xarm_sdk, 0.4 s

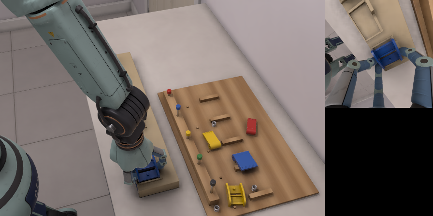R 323 -86 51, 5 12 -99, 56 -83 -7, 37, tips 0 -11 146, 52 29 147, -9 4 146. Base. Camera 273 -580 794, 16 67 -73, 97 -23 0
arm.set_servo_cartesian([323.5, -85.5, 50.9, -176.0, -6.4, 33.4])
arm.set_gripper_position(223)
arm.move_thumb(0.0, -11.1, 145.6)
arm.move_index(51.7, 29.0, 146.6)
arm.move_middle(-8.7, 4.0, 145.8)
base.move(0.0, 0.0, 0.0)

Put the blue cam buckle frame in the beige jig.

arm.set_servo_cartesian([323.5, -85.5, 48.2, -176.1, -6.4, 33.4])
arm.set_gripper_position(220)
arm.move_thumb(0.0, -12.1, 146.7)
arm.move_index(48.7, 29.0, 146.6)
arm.move_middle(-11.5, 7.8, 147.6)
base.move(0.0, 0.1, 0.0)
